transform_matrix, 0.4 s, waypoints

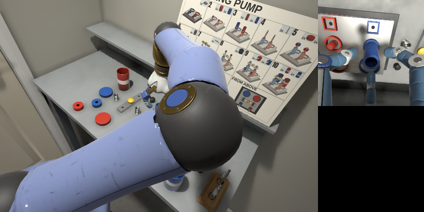R 501 -26 120, 0 -1 -100, 52 85 -1, 53, tips 0 -35 147, 30 17 146, -30 17 146. Base. Camera 105 -231 589, 61 32 -73, 54 -84 8
matrix: -0.854 0.521 -0.001 0.501 0.521 0.854 -0.006 -0.026 -0.003 -0.005 -1.000 0.120; gripper: 0.053; thumb: 0.000 -0.035 0.147; index: 0.030 0.017 0.146; middle: -0.030 0.017 0.146
base: 0.000 0.000 0.000

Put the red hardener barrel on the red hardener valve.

matrix: -0.903 0.429 0.002 0.494 0.429 0.903 -0.006 -0.029 -0.004 -0.004 -1.000 0.152; index: 0.030 0.016 0.146
